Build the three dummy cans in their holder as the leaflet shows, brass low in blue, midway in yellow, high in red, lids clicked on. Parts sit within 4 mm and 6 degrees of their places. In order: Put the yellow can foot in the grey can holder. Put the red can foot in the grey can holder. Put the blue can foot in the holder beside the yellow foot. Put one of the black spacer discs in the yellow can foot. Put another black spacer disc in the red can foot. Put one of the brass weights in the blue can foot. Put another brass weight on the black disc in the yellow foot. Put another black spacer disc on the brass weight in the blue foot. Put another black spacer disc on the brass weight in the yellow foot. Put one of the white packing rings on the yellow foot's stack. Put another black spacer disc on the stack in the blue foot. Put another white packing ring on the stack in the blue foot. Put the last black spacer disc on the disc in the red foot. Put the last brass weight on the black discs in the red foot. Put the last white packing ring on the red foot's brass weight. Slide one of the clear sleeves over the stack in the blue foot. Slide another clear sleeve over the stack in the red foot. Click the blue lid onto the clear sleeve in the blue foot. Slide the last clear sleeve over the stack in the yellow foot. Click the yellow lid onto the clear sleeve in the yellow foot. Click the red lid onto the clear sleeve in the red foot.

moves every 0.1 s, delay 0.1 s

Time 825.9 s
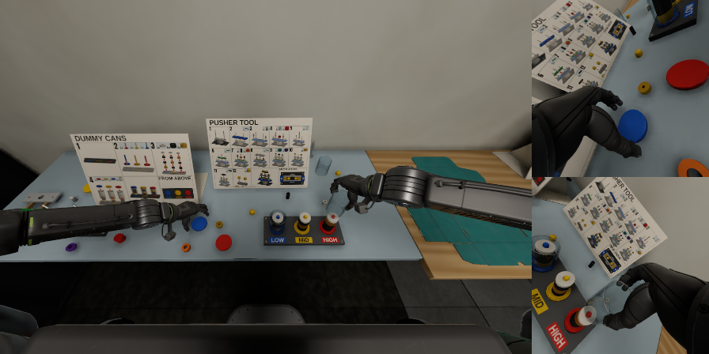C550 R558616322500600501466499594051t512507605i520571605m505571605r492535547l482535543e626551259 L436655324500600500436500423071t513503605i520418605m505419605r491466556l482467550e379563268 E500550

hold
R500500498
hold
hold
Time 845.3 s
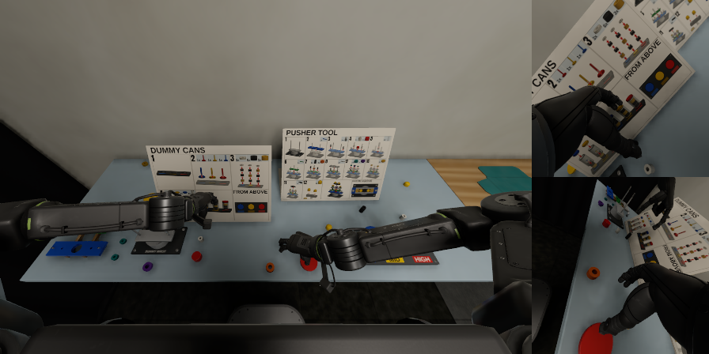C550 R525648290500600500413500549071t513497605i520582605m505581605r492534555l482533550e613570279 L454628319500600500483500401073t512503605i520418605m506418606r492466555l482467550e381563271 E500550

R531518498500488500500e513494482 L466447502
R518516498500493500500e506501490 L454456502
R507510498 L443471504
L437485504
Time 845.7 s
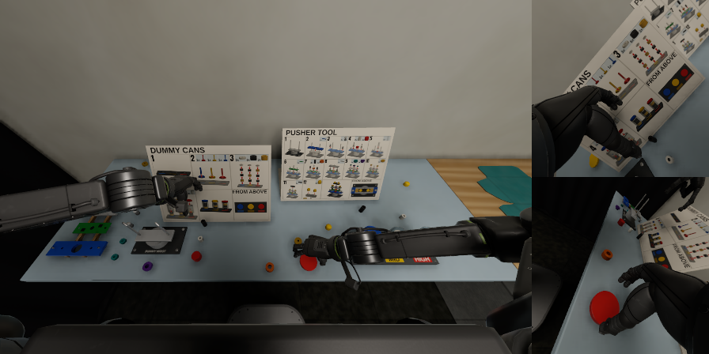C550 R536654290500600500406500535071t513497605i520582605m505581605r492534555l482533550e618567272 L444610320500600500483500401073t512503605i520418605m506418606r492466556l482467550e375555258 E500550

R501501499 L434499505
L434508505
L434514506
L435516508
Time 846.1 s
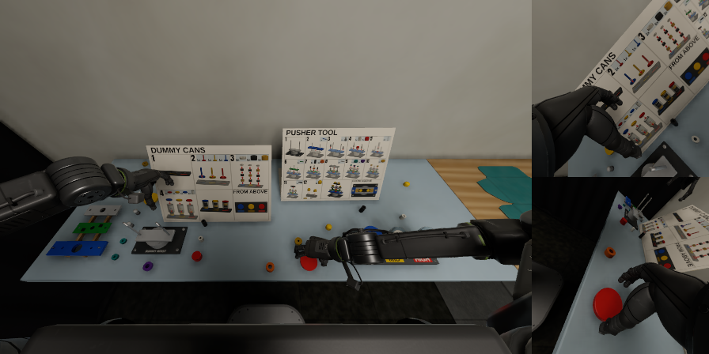C550 R537655290500600500406500534071t513497605i520582605m505581605r492534555l482533550e619568272 L422608322501600500483500401073t512503605i520418605m506418606r492466555l482467550e371554240 E500550

L436517511
L437518515
L439518521
L444518528
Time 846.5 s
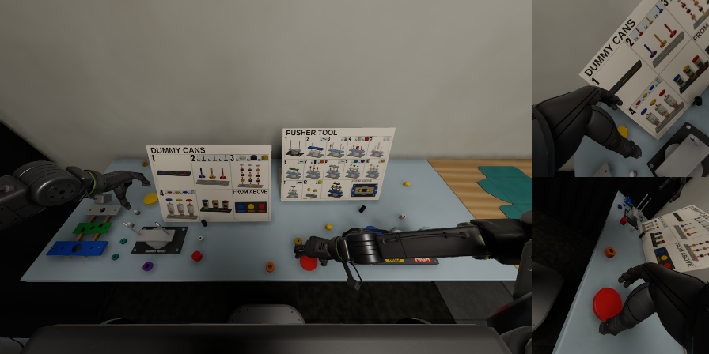C550 R537655290500600500406500534071t513497605i520582605m505581605r492534555l482533550e619568272 L400614326501600500483500401073t512503605i520418605m506418606r492466556l482467550e371554234 E500550

L454517539
L465519547
L476528548e509507555
L485540543e513509556
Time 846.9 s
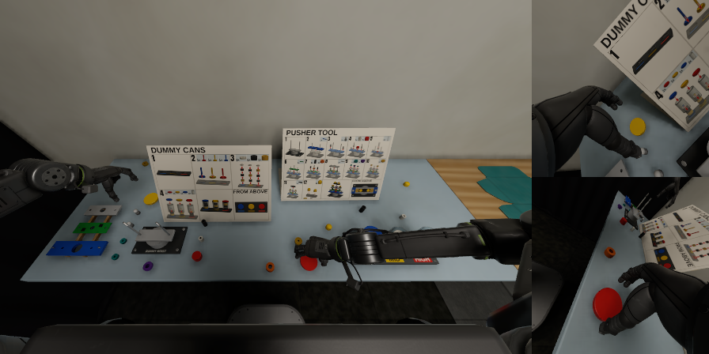C550 R537655290500600500406500534071t513497605i520582605m505581605r492534555l482533550e619568272 L383620338501600500483500401073t512503605i520418605m506418606r492466555l482467550e372555244 E500550

L491552533
L495559523
L498561513
L500557507
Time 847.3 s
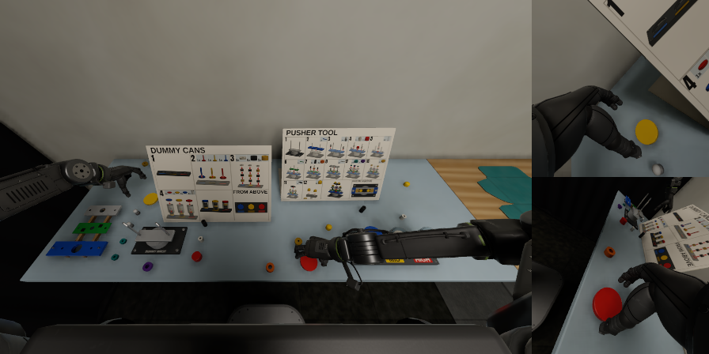C550 R537655290500600500406500534071t513497605i520582605m505581605r492534555l482533550e619568271 L378637350501600500483500401073t512503605i520418605m506418606r492466556l482467550e377560261 E500550

R500500499 L501546502
L502533500
L503518499
hold
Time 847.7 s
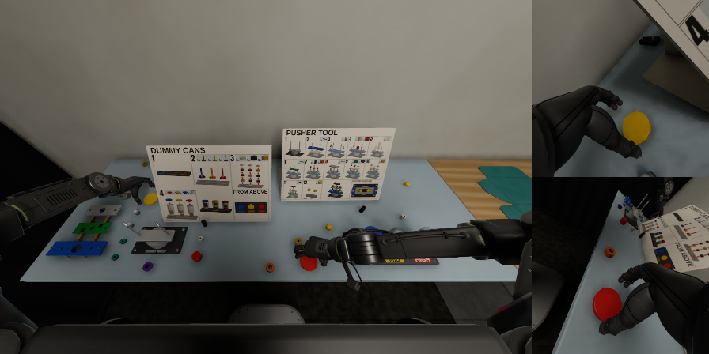C550 R537655290500600500406500534071t513497605i520582605m505581605r492534555l482533550e619568271 L377653352500600500483500401073t512503605i520418605m506418606r492466556l482467550e381570268 E500550

L502502499
hold
hold
hold
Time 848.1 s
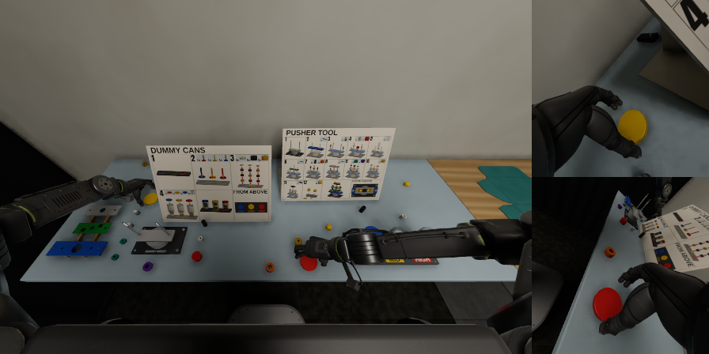C550 R537655290500600500406500534071t513497605i520582605m505581605r492534555l482533550e619568272 L378656353500600500483500401073t512503605i520418605m506418606r492466556l482467550e382571269 E500550

R501506499t500505500i500495500m500495500 L502504499t500496500i500505500m500504500
R501511499 L502509499
R501514499t500505500i500495500m500495500 L502512499i500505500m500504500
R501512499t499504500i500495500m500495500 L501512499t500497500i500505500m500504500
R501509499t499505500i500495500m500495500 L501508499t500497500i500505500m500504500
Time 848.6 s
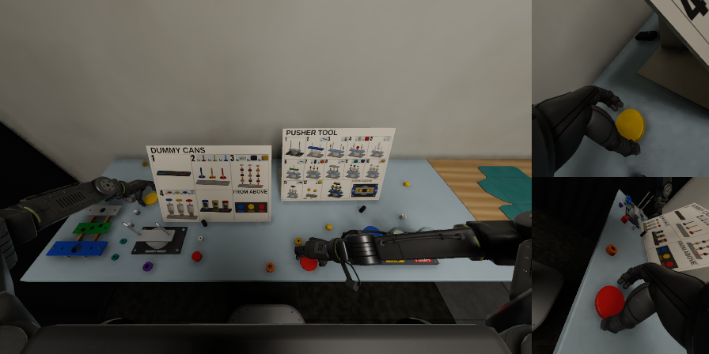C550 R537658290500600500406500534062t513502605i520577605m505577605r492534555l482533550e618570272 L378658353500600500483500401064t513499605i520423605m506422606r492466556l482467550e383573269 E500550

R500506499i500495500m500495500 L501505499t500497500i500505500m500505500
Rt500504500i500495500m500495500 Lt500497500i500505500m500505500
Rt500501500i500499500m500499500 Lt500497500i500505500m500505500
Rt501507500i500498500m500498500 Lt500502500i499500500m500505500
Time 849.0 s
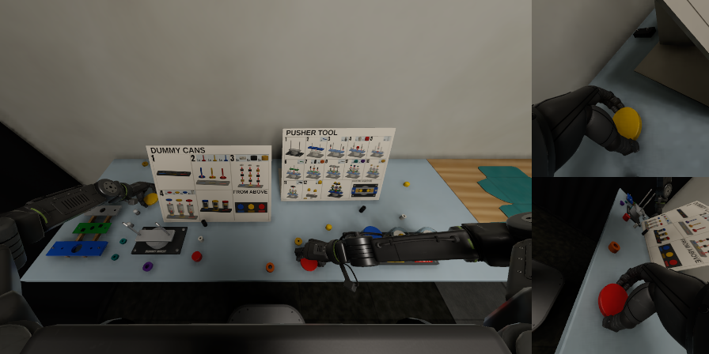C550 R537661290500600500406500534054t512505605i520572605m505571605r492534555l482533550e617572272 L378661353500600500483500401055t512496605i520429605m506428606r492466556l482467550e384575270 E500550

Rt501514499i500495500m500495499r500500498l500500498 Lt501500500i500501500m500501499
Rt501517499i499493500m500493499l501500498 Lt500493500i500503500m500502499r500500499
Rt501515499r500500497 Lt500485500i500506500m500504499r500500497l501500498
Rt501516499i499491500m500491499l501500498 Lt500483499i499507499m500506499
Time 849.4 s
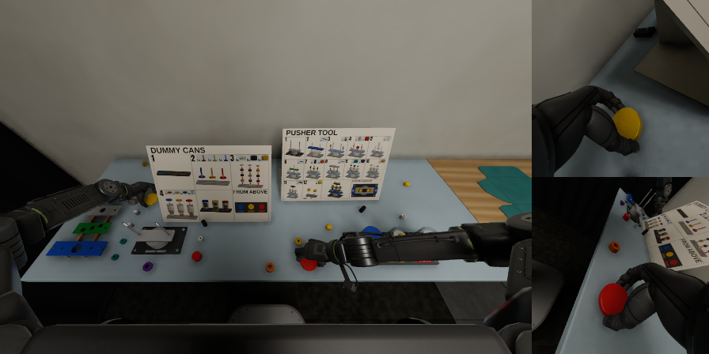C550 R537661290500600500406500534052t512507604i520571605m505571605r492534553l482533548e617572272 L378661353500600500483500401054t513496605i520430605m506430605r492466555l482467549e384575270 E500550

Rr500500498 Lt501485499i499508499m500507499
Rr500500498l500500498 Lt501485499i499509499m500508499r500500498l500500498
Lr500500498
R501497499t501517499m500492499r500500498l500500498 L500496499r500500498l500500498
R501492499 L500490499
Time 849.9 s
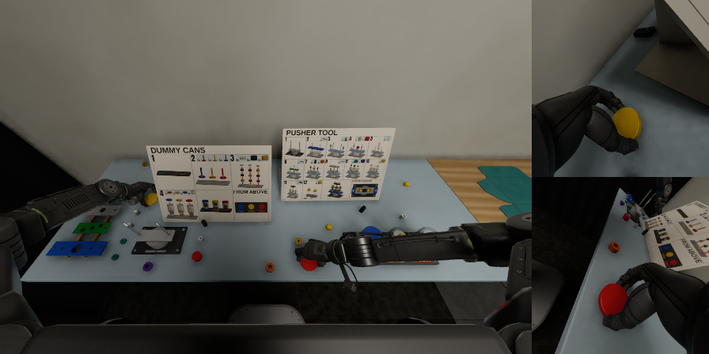C550 R537661290500600500406500534052t512506604i520571606m505571605r492533550l482533546e617572272 L378661353500600500483500401052t512495605i520431605m505430605r492466551l482467546e384575270 E500550

R500480500500502500500 L501477499r500500498l500499498
R498465502500505500500r500501498l500501499 L501461498500501500500e488473492
R493452507500508500500 L502446496500502500500r500500498l500499498e485464486
R487446515500510500500e504483499 L503436493500503500500
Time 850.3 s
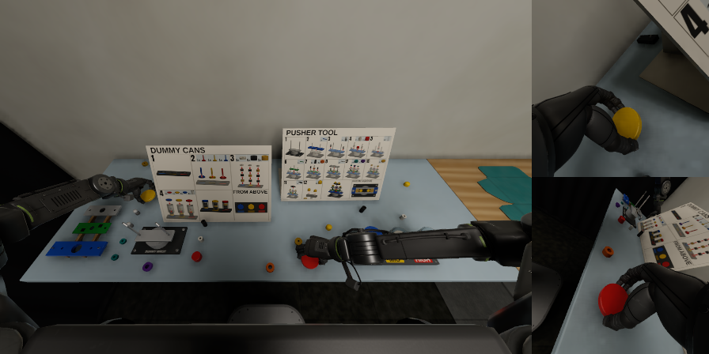C550 R537653290500600500407500537051t512507605i520571606m505571605r492534548l482533544e619568271 L378652353500600500483500402052t512495605i520431605m505430605r492466549l482466544e382570268 E500550

R478448525500512500500e495487513 L506431488500503500500
R471455534500512500500 L509431482499503500500r499499499l500499499
R465461541500513500500r499501499l500501499 L513439473
R462466544501513500500 L519453462499503499500
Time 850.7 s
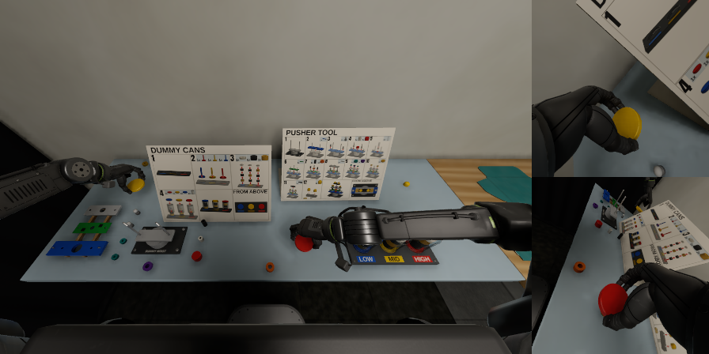C550 R529636300500600500413501550051t512507605i520571606m505571605r492534548l482534544e618563274 L380629349499600501479500402052t512495605i520431605m505430605r492466548l482465543e376558259 E500550

R462470544501512500500 L528470455
R463474541501511501500 L540485452500503499500r500499499
R470483534501509501500 L552495457500503500500
R479494524e477497521 L562499465499503500500
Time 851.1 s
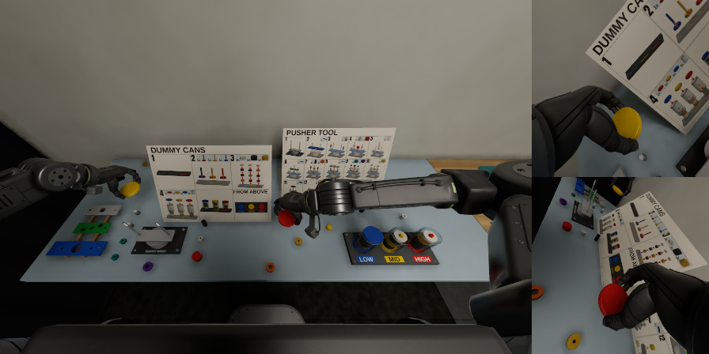C550 R516626315500600499421501561051t512507605i520571606m505571605r491535547l482535543e608561288 L390620334499600501477500403052t512495605i520431605m505430605r491465547l482465542e372555243 E500550

R489502514e486500512 L569500475499503499500
L572501483499503499500
L574502489500504499500
L574502493
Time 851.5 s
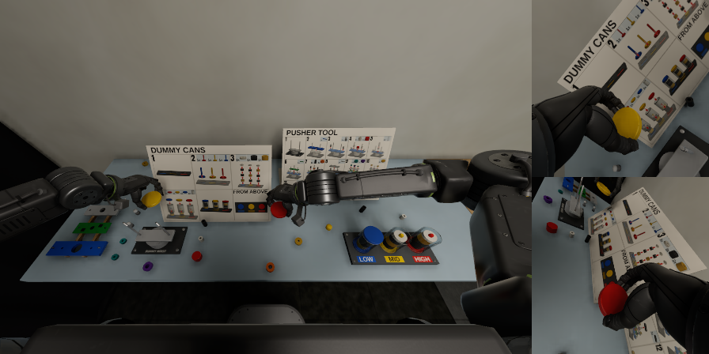C550 R512626320500600500423500564051t512507605i520571606m505571605r491535547l482535543e601560294 L413620326499600500474500404052t512495605i520431605m505430605r491464547l482465542e372555240 E500550

L573501495500503499500
L573501497500503499500e513501554
L573502498500503500500e517503558
L573503498500503500500e524506562
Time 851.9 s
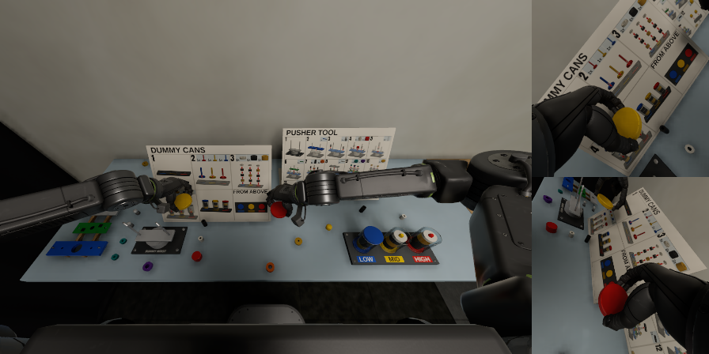C550 R512626320500600500423500564051t512507605i520571606m505571605r491535547l482535543e601561294 L438621325500600500470500405052t512495605i520431605m505430605r491464547l482465542e374556254 E500550

L571505498500503500500e529510561
L568507498500503499500e535511559
L557508498
L541509498
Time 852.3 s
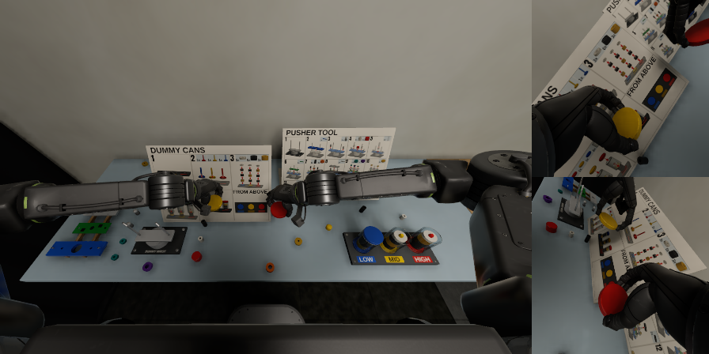C550 R512626320500600500423500564051t512507605i520571606m505571605r491535547l482535543e601561293 L461623325500600500467499406052t512495605i520431605m505430605r491464547l482465542e383559275 E500550

L524508498
hold
hold
hold
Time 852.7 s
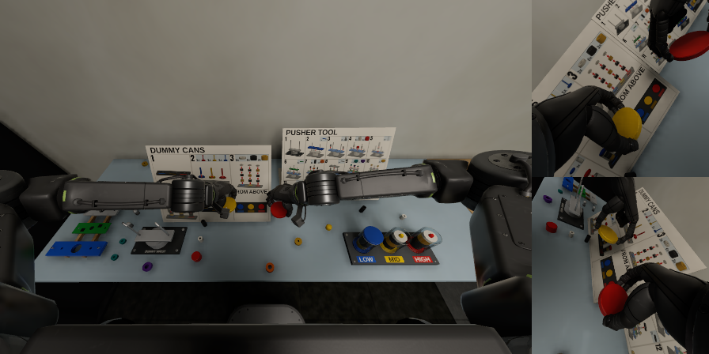C550 R511626320500600500423500564051t512507605i520571606m505571605r491535547l482535543e601561293 L470626324500600500467500406052t512495605i520431605m505430605r491464547l482465542e390562284 E500550

hold
hold
B500497498
B501490490
B501479479
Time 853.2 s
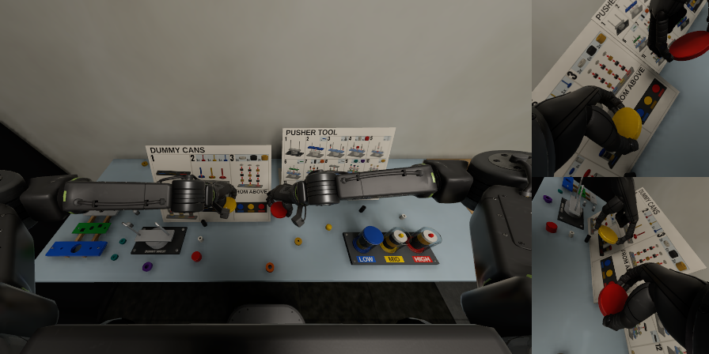C550 R512626320500600500423500564051t512507605i520571606m505571605r491535547l482535543e602561293 L470626324500600500467500406052t512495605i520431605m505430605r491464547l482465542e391562284 E500550

B501468469
B501458460
B501450452
B501444445
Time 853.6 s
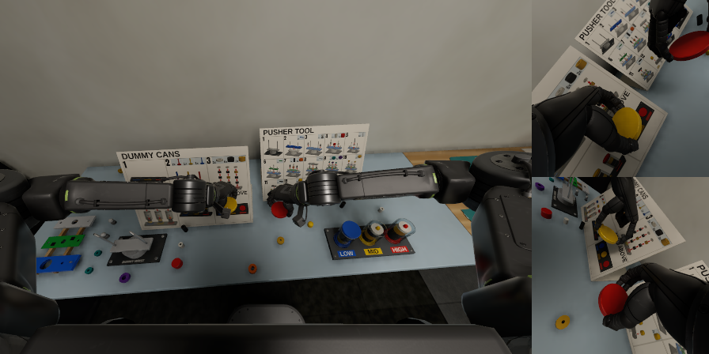C550 R513626320500600500423500564051t512507605i520571606m505571605r491535547l482535543e603560293 L471626324500600500466500406052t512495605i520431605m505430605r491464547l482465542e393562284 E500550

B501439441
B501437439
B501437438
B501438440
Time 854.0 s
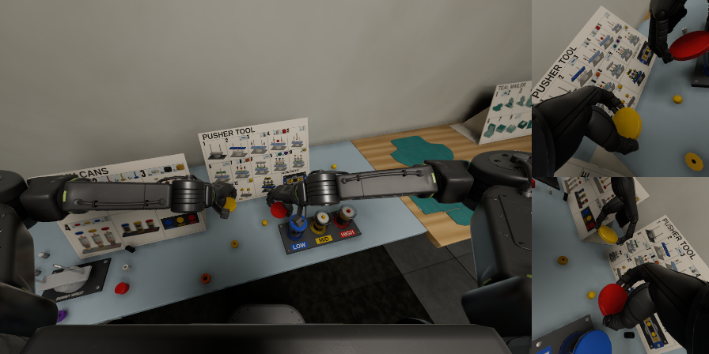C551 R512626320500600500423500564051t512507605i520571606m505571605r491535547l482535543e601560293 L470626324500600500467500406052t512495605i520431605m505430605r491464547l482465542e391562283 E500550

B501442444
B501448449
B501456456
B501465466
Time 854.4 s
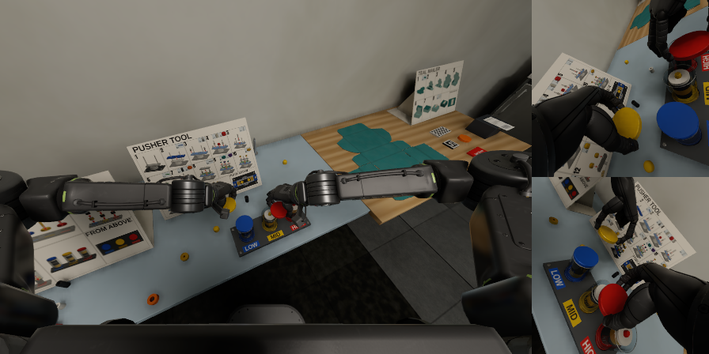C551 R511626320499600500423500564051t512507605i520571606m505571605r491535547l482535543e600561293 L469626324500600500467500406052t512495605i520431605m505430605r491464547l482465542e389562283 E500550

B501475476
B501486486
hold
hold
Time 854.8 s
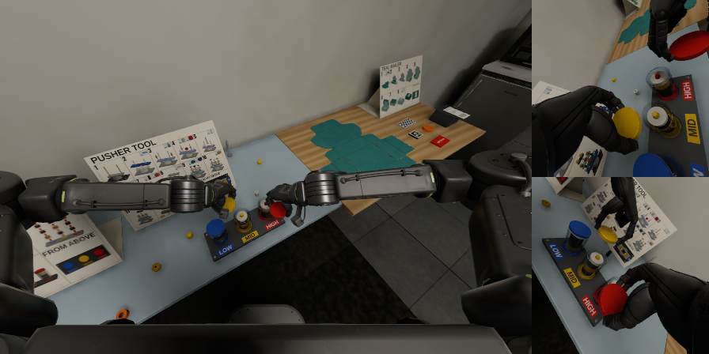C550 R511626320499600500423499564051t512507605i520571606m505571605r491535547l482535543e599561294 L469626324500600500467500406052t512495605i520431605m505430605r491464547l482465542e388562283 E500550

hold
Rt500517498i498491499m501492499r500501500
L503499499
hold
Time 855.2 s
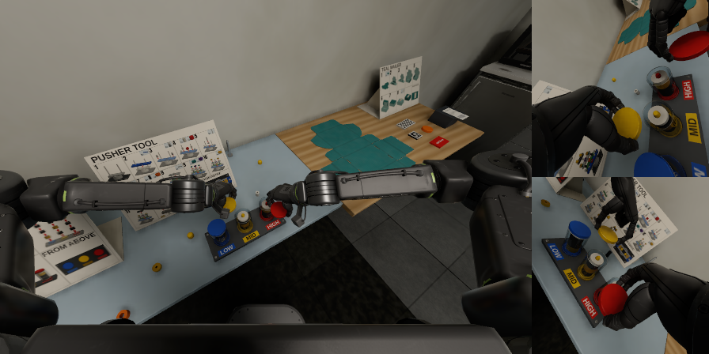C550 R512626320500600500423500564051t512507605i520571606m505571605r491535547l482535543e602561293 L470626324500600500467500406052t512495605i520431605m505430605r491464547l482465542e391562284 E500550

hold
hold
hold
L505502498
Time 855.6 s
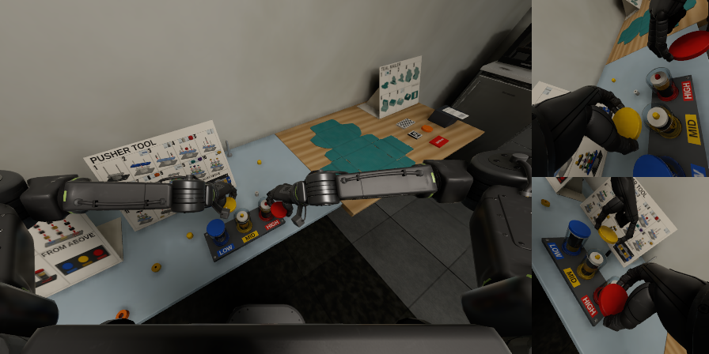C550 R511626320500600500423500564052t512506604i519571605m505571605r491536547l482535543e601561293 L470626324500600500467500406052t512495605i520431605m505430605r491464547l482465542e390562284 E500550

L511506496
L520513494500501500500t502485499r500499500
L526518493
L526517493501501500500
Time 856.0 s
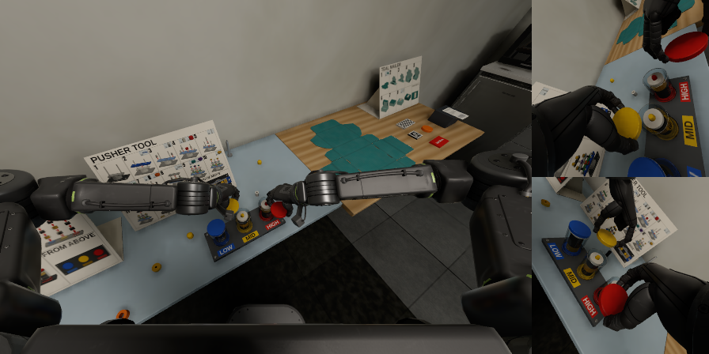C550 R512626320500600500423500564052t512506604i519571605m505571605r491536547l482535543e601561293 L473628324500600500466500406052t513495605i520431605m505430605r491464547l482465542e393564286 E500550

L520513494
L512507496
hold
hold
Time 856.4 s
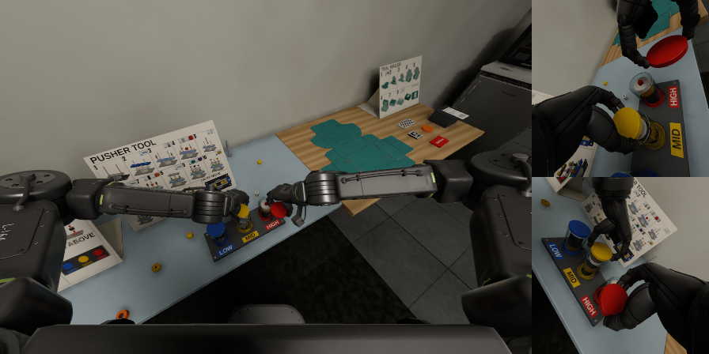C550 R511626320500600500423500564052t512506604i519571605m505571605r491536547l482535543e601561293 L480633322500600500466500406052t514495605i520431605m505430605r492464547l482465542e399569290 E500550

hold
L500500498
L501502498
L501505498t499485499m500507499
Rt502517499 L500507499
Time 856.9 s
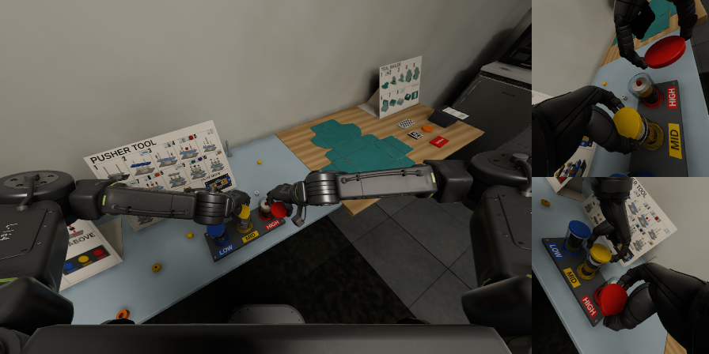C550 R511626320500600500423500564052t512506604i519571605m505571605r491536547l482535543e601561293 L481634322500600500466500406052t514495605i520431605m505430605r492464547l482465542e399570291 E500550

L500507499
L500505499
L500504499
L500504499
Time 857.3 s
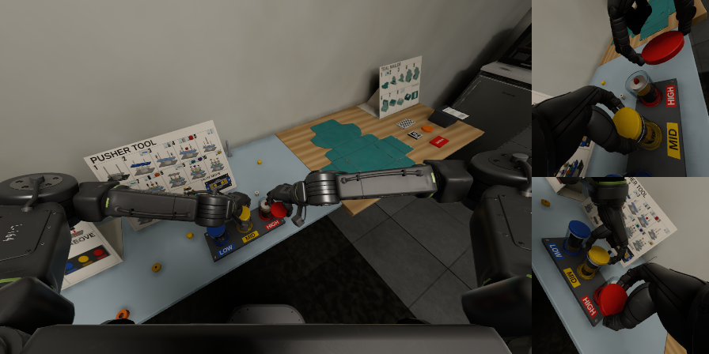C550 R511626320500600500423500564052t513506605i519571605m505571605r491536547l482535543e601561293 L481636322500600500465500406052t512495604i520431605m505430605r492464547l482465542e400571291 E500550

L500505499
L500505499
hold
L499502499
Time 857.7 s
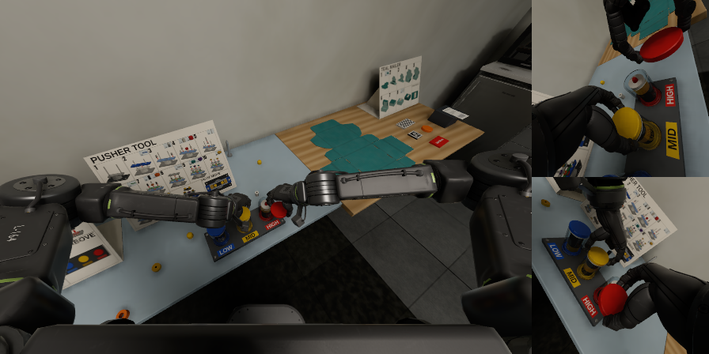C550 R511626320500600500423500564052t513506605i519571605m505571605r491536547l482535543e601561294 L481637322500600500466500406052t512495604i520431605m505430605r492464547l482465542e400572291 E500550

L499498499e500497501
L499495499e500494502
hold
hold
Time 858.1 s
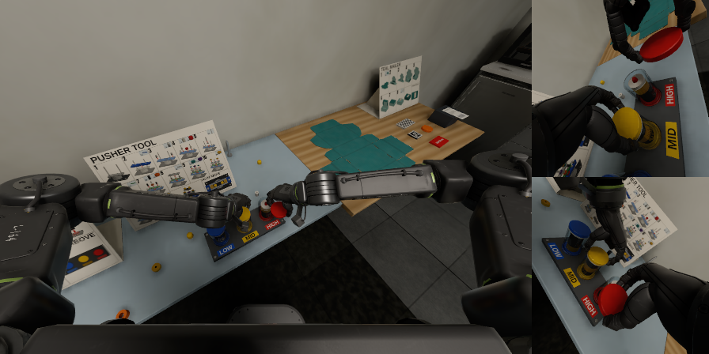C550 R511626320500600500423500564052t513506605i519571605m505571605r491536547l482535543e601561293 L481637322500600500466500406052t512495604i520431605m505430605r492464547l482465542e400571291 E500550

L500497499
hold
hold
hold
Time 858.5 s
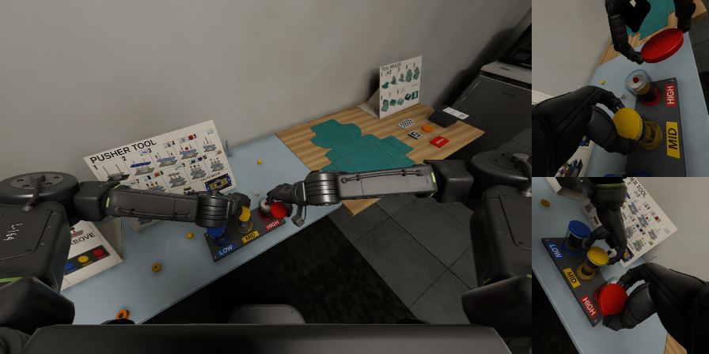C550 R512626320500600500423500564052t513506605i519571605m505571605r491536547l482535543e601560293 L481636321500600500466500406052t512495604i520431605m505430605r492464547l482465542e400571291 E500550

hold
L500501499t501488500i498507500m501506500
L500502499t500495500i499502500m500502500
Lt500501500i501500500m500499500
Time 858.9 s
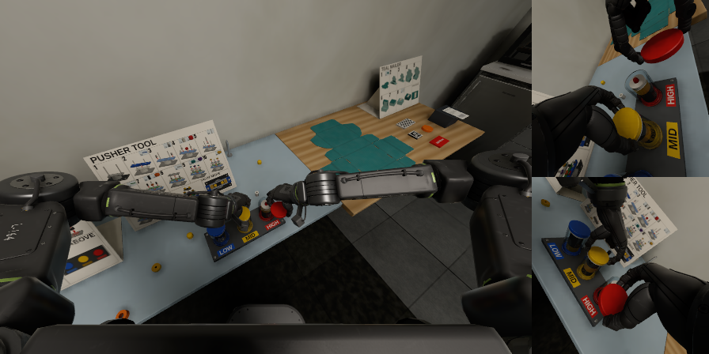C550 R512626320500600500423500564052t513506605i519571605m505571605r491536547l482535543e601560293 L481636322500600500466500406052t512495604i520431605m505430606r492464547l482465542e400571291 E500550

Lt500501500i501499500
L500499499t500502500i500498500m500498500
R499500500 L500497499t500502500i499498500m500497500
R495503505t500517499i500492500 L500492499t500505500i500494500m500494500r500500501l500500501
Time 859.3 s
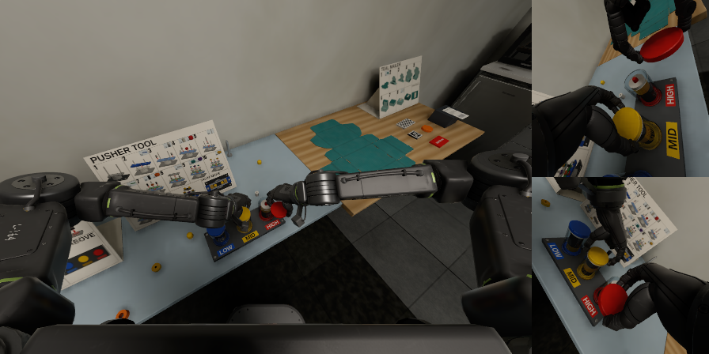C550 R511626320500600500423500564052t513506605i519571605m505571605r491536547l482535543e601560293 L481637322500600500466500406056t513498604i521429605m505429606r492464547l482465542e400571291 E500550

R490506511 L498485499500499500500t500507500i500490500m500491500r500501504l500501503
R481513522 L490476501500496500500t500504500r500501503l501503503
R474517531500501500500 L478469503500491500500t500501500r500502505l500501503
R473516530 L461468506500487500500t500499500r500500503e474478480
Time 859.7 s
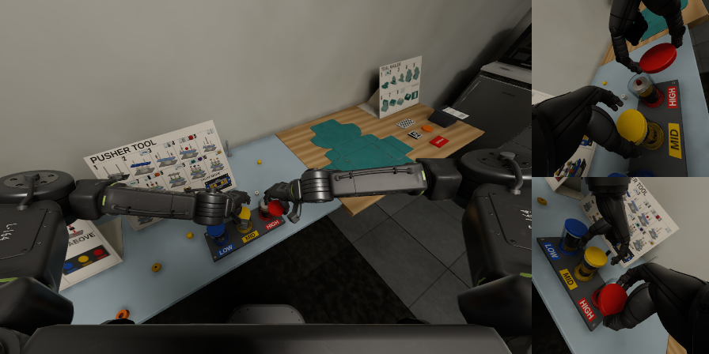C550 R508628324500600500423500564052t512506605i520571606m505571605r491536547l482535543e597562296 L480632322500600501467501406072t512504604i520420605m506420606r492465550l482466545e398569291 E500550

R479512523 L447471509500484500500r500499503l500500501e466476470
R487506513 L438476511500482500500r500500502l500500501
R495502505 L434480511500481500500l500500501
L433483512500481501500l500500501
